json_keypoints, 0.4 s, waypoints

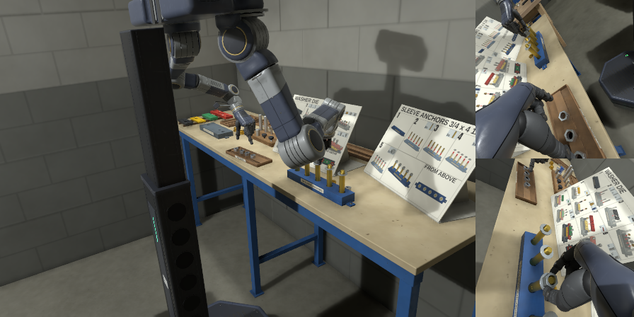R 441 -71 119, 0 0 -100, 45 89 0, 12, tips 16 27 124, 17 64 125, 7 45 63, -10 43 56, -22 42 51. L 387 384 99, 0 0 -100, -12 99 0, 67, tips 16 10 124, 16 -102 125, 6 -43 74, -10 -40 66, -21 -39 59. Base. Camera -357 -979 595, 43 83 -35, 87 -48 -8
{"right": {"points": [441.2, -70.8, 239.3, 433.9, -85.3, 119.3, 448.5, -56.6, 119.3], "thumb": [15.7, 27.2, 124.1], "index": [16.9, 64.0, 125.4], "middle": [6.6, 44.6, 62.8], "ring": [-10.3, 42.9, 56.2], "little": [-21.9, 41.7, 51.4]}, "left": {"points": [387.4, 384.2, 218.7, 381.8, 427.4, 98.8, 392.0, 341.0, 98.7], "thumb": [15.5, 9.5, 123.9], "index": [15.5, -101.8, 125.0], "middle": [6.1, -43.2, 73.9], "ring": [-9.6, -39.9, 65.7], "little": [-21.1, -39.1, 59.2]}, "base": [0.0, 0.0, 0.000]}

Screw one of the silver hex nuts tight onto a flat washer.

{"right": {"points": [440.8, -75.6, 265.3, 431.4, -94.6, 145.3, 450.6, -56.8, 145.3], "thumb": [15.6, 19.9, 124.1], "index": [16.3, 72.4, 125.3], "middle": [6.6, 43.6, 68.8], "ring": [-10.3, 42.2, 60.4], "little": [-21.9, 40.0, 55.0]}, "left": {"points": [392.4, 405.9, 214.5, 380.2, 443.9, 94.6, 403.9, 368.3, 94.4], "thumb": [14.6, 4.2, 124.9], "index": [14.5, -97.8, 126.0], "middle": [6.1, -43.3, 73.2], "ring": [-9.6, -39.9, 65.0], "little": [-20.9, -39.0, 59.3]}, "base": [-0.1, 0.1, 0.000]}
